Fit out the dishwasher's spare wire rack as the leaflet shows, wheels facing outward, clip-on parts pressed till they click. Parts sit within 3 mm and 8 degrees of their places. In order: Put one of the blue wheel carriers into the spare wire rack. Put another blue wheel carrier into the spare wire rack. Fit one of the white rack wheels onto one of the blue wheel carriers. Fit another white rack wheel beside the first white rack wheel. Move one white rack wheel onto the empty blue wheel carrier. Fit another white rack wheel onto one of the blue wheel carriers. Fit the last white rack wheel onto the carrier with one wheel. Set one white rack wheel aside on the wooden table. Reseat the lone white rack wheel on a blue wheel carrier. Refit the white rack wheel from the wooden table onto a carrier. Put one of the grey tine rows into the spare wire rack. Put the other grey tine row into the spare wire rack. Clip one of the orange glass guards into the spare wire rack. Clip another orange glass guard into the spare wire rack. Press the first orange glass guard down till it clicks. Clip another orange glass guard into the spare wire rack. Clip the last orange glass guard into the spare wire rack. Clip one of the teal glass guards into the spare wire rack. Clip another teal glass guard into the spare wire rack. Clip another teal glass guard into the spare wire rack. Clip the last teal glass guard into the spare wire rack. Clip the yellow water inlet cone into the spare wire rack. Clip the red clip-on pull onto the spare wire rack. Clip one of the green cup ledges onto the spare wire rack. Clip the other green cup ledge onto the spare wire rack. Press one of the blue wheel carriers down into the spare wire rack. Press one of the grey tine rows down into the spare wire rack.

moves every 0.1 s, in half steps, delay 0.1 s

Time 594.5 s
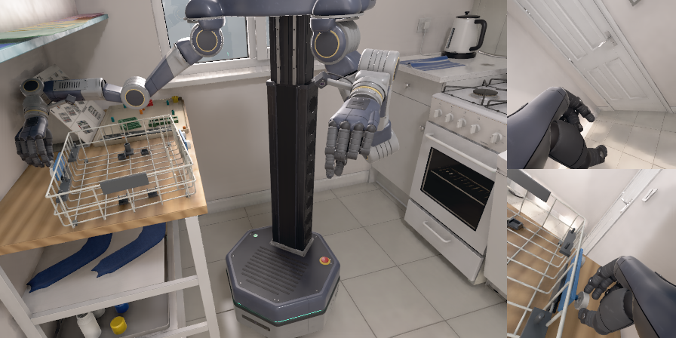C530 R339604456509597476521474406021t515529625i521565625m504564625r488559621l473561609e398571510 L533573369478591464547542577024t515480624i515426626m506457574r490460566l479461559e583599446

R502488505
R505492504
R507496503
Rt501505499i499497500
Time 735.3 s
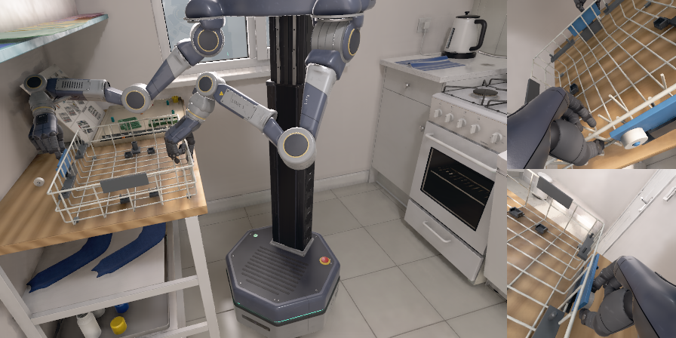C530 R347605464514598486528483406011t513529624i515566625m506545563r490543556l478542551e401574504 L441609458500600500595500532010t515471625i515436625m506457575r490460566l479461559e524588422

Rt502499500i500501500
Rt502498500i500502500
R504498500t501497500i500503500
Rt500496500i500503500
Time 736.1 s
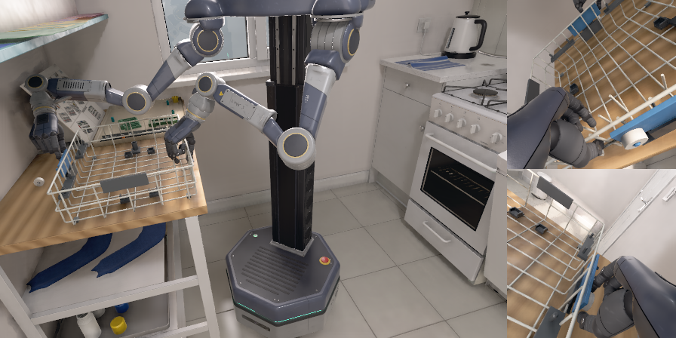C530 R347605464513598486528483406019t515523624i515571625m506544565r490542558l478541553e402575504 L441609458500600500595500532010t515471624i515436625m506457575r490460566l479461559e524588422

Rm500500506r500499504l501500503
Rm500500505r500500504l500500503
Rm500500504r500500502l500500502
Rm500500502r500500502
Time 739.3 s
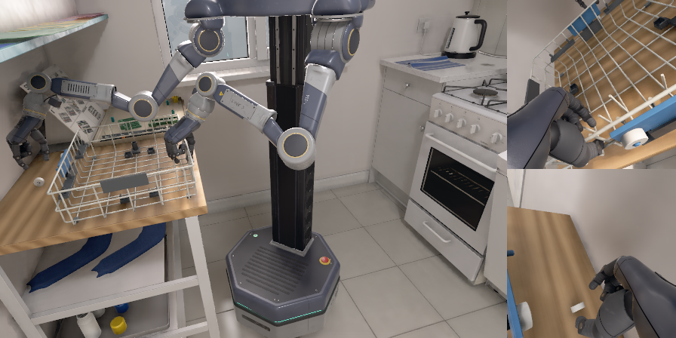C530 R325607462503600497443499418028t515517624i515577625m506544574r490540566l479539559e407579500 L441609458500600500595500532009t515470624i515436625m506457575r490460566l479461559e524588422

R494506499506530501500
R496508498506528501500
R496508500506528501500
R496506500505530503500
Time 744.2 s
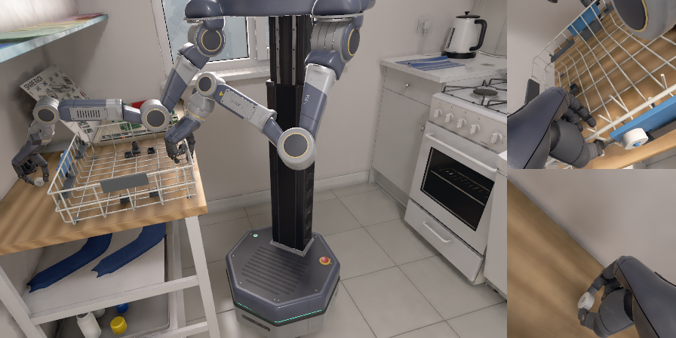C530 R322623461503600508405505470011t515528624i515565625m507544567r490540560l479540554e415586495 L441609458500600500595500532010t515471624i515436625m506457575r490460566l479461559e524588422

hold
Rm500500497l500501498
hold
R504496502m500501498r499501499l500501499
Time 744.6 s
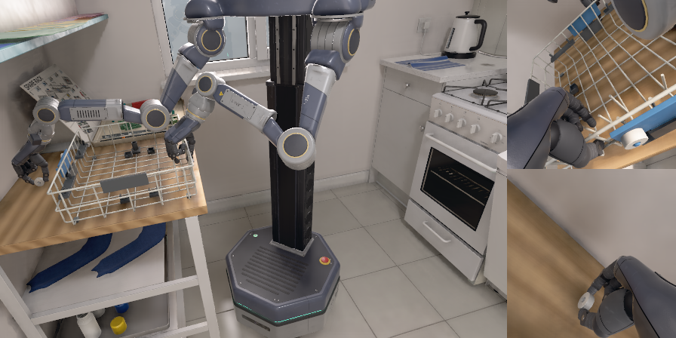C530 R322623461503600508405505470011t515528624i515565625m507544564r490541557l479541552e415586495 L441609458500600500595500532010t515471624i515436625m506457575r490460566l479461559e524588422

R504488502
R504480502
R502474501r500502499
R502474501500498500500
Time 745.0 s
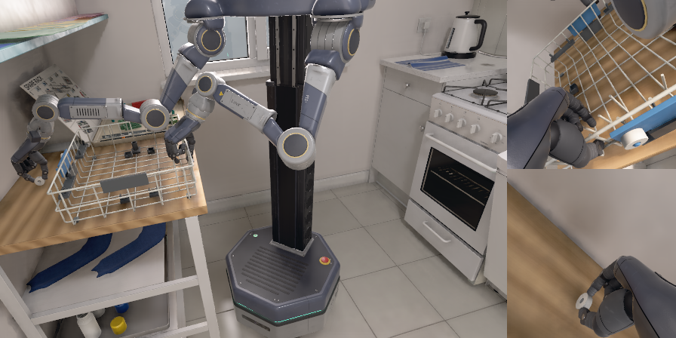C530 R322620461503600508405505470010t516529624i515564625m507545563r490542557l478542551e415586495 L441609458500600500595500532010t515471624i515436625m506457575r490460566l479461559e524588422

R504476495497488501500
R510480489496476500500
R512482488496472500500t500511498i502489497
R512480488495470502500
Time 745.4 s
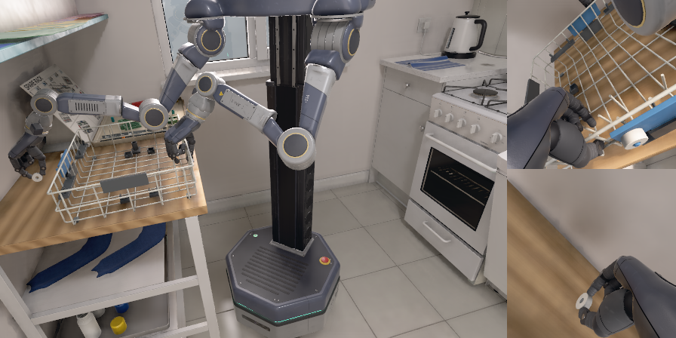C530 R323616460502600506409505459010t516529624i515564625m507545563r490543556l478542551e414585495 L441609458500600500595500532010t515471624i515436625m506457575r490460566l479461559e524588422

R512482488494470499500
R511482490494470499500
R512482488495472502500
R512484488495472502500
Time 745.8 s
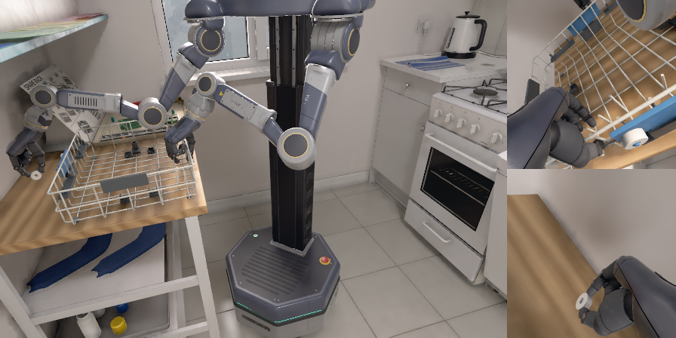C530 R325612457501600503420502439009t515529624i516564625m507545563r490543556l478542551e413585496 L441609458500600500595500532010t515471624i515436625m506457575r490460566l479461559e524588422

R512484488494470499500
R514486489494470499500
R515486487496472500500
R515486487496472500500
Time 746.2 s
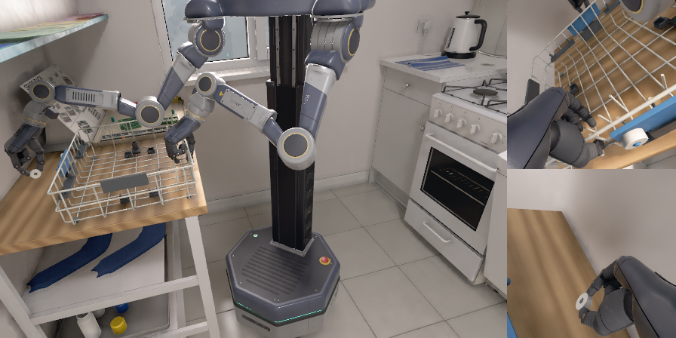C530 R327610454500600499436499423009t515529624i516564625m507545563r490543556l478542551e411583497 L441609458500600500595500532010t515471624i515436625m506457575r490460566l479461559e524588422

R517486488493470501500
R519488489493470501500
R517490488496470500500
R518490486496470500500
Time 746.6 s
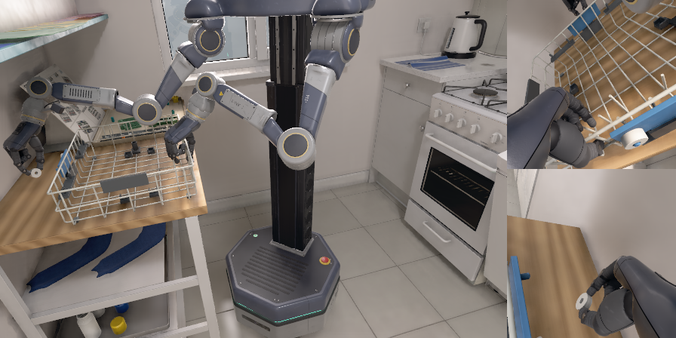C530 R330607451500600495454496411009t515529624i516564625m507545563r490543556l478542551e409582497 L441609458500600500595500532010t515471624i515436625m506457575r490460566l479461559e524588422

R519490487496472500500
R520492490496472500500
R520492492494470499500t502511497
R520492490493470501500
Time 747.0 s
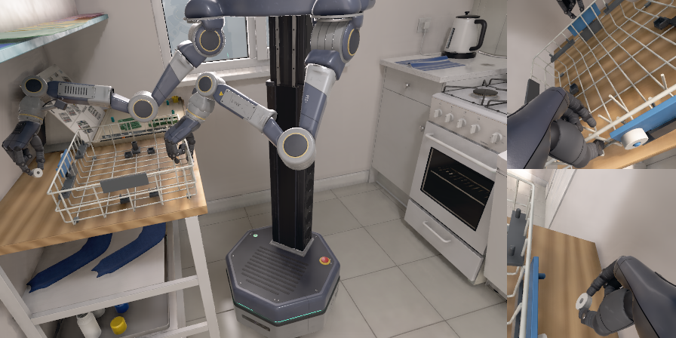C530 R334606448502600492475492403009t515529624i516564625m507545563r490543556l478542551e407579497 L441609458500600500595500532010t515471624i515436625m506457575r490460566l479461559e524588422

R520492490495472502500
R522494491496472500500
R521496493494470499500
R520496492496470500500
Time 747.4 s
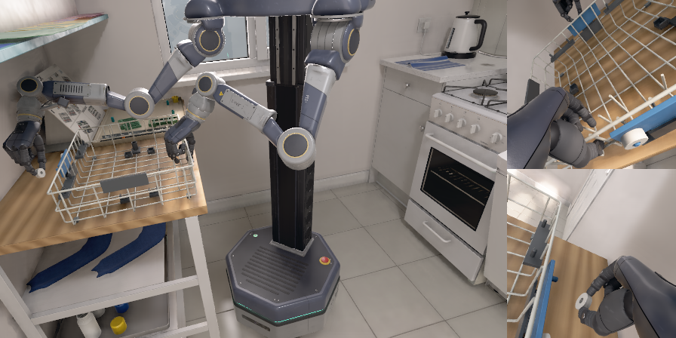C530 R338605446504599488497488401009t516530624i516564625m507545563r490543556l478542551e405576497 L441609458500600500595500532010t515471624i515436625m506457575r490460566l479461559e524588422

R520496492496472500500
R520494490493472501500
R525496490493470501500
R525494490496472500500
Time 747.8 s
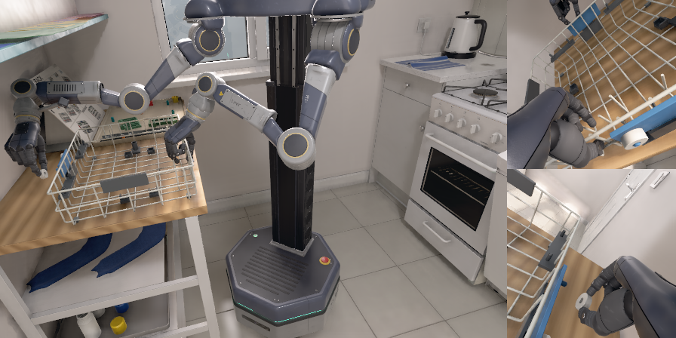C530 R342604443506599485519484403009t516530624i516564625m507545563r490543556l478542551e402572496 L441609458500600500595500532010t515471624i515436625m506457575r490460566l479461559e524588422

R523496498498484499500
R521496503
R517500506
R513498504
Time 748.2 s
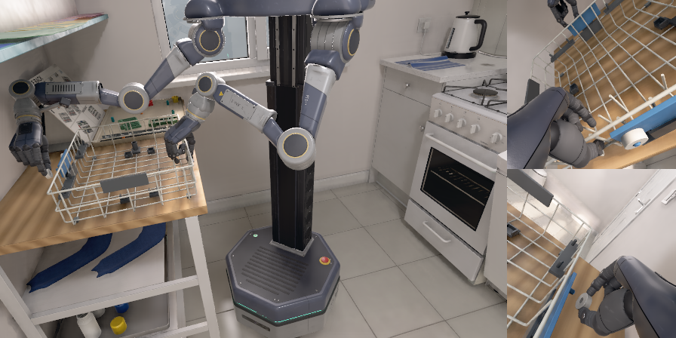C530 R346604443508598484529482406009t516530624i516564625m507545563r490543556l478542551e402571496 L441609458500600500595500532010t515471624i515436625m506457575r490460566l479461559e524588422

R508498502500500500500
hold
R504498502
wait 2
R508492502499500506500t500510497i501490497
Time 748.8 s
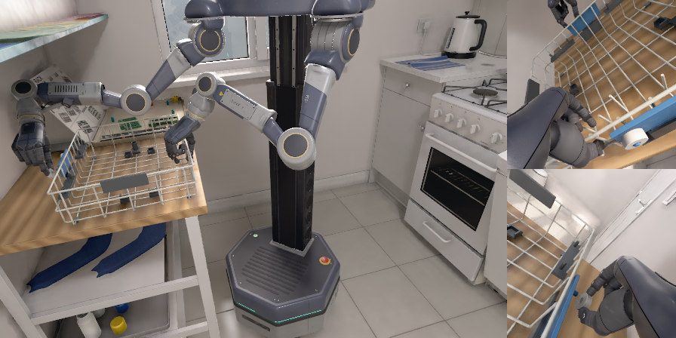C530 R347604443508598484529483406009t516530624i516564625m507545563r490543556l478542551e403573496 L441609458500600500595500532010t515471624i515436625m506457575r490460566l479461559e524588422

R514488502496500513500t500508498i501492498
R516490503496500513500t500506498i501494498
R515492505497500510500i501495499m500500501
R510494503t500505499r500500501l500500501
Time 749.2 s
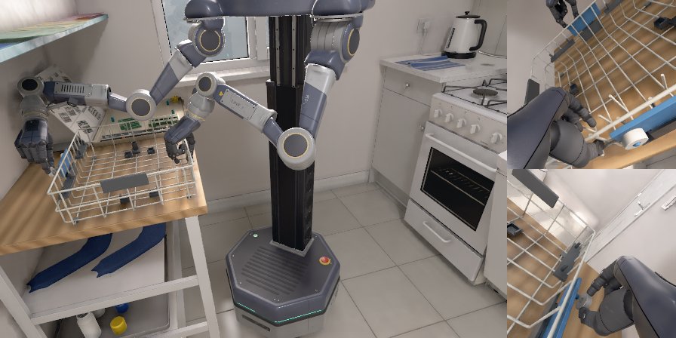C530 R348603443501598482530483406010t515529624i515564625m507545563r490543556l478542551e406578496 L441609458500600500595500532010t515471624i515436625m506457575r490460566l479461559e524588422

Rt500504499i500496499m500500502r500499502
Rm500500502l500499502
Rm500500502r500499502
R504498502t501503499m500500502
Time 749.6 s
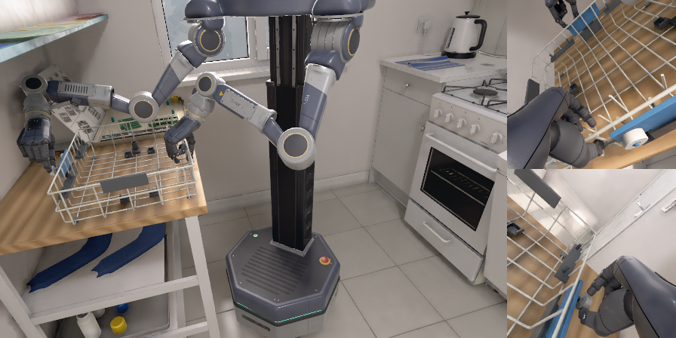C530 R349602444499598482530483406010t515529624i515564625m507545564r490542558l478541552e407579496 L441609458500600500595500532010t515471624i515436625m506457575r490460566l479461559e524588422

R506498501i501496499m500500502l501500501
R508496502r500500501
R510496503t500504500
R510498503i500497500m500500501
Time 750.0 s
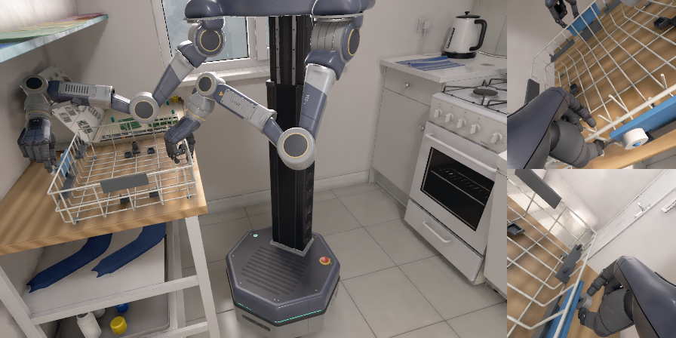C530 R350602444499598482530483406011t516528624i516564625m507544566r490542559l479541554e408579496 L441609458500600500595500532010t515471624i515436625m506457575r490460566l479461559e524588422

R510498503l500499501
R510498503t500504499i500496499
R510498503t500505499i501495499r500500501
R508498502
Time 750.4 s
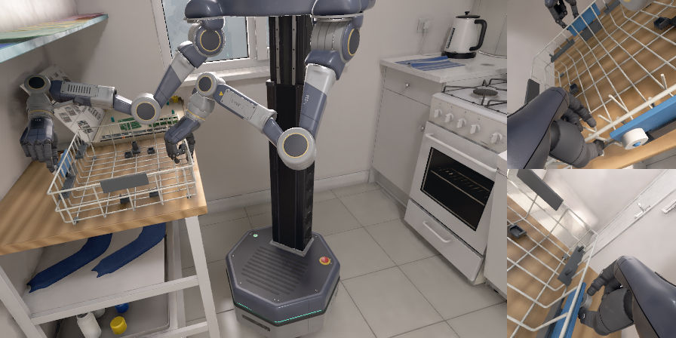C530 R351602444499598482530483406010t516529624i515565625m507544567r490542560l479540554e409581497 L441609458500600500595500532010t515471624i515436625m506457575r490460566l479461559e524588422

hold
R504498500
hold
hold
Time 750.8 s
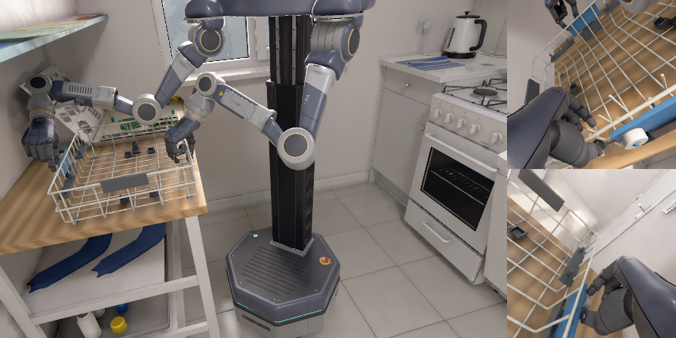C530 R352602444499598482530483406010t515529624i516564626m507544567r490542561l478540555e409581497 L441609458500600500595500532010t515471624i515436625m506457575r490460566l479461559e524588422

R505498503
R507498503499500502500t500503499i500496499
Rt500501500i500499500
Rt500499500i500501500
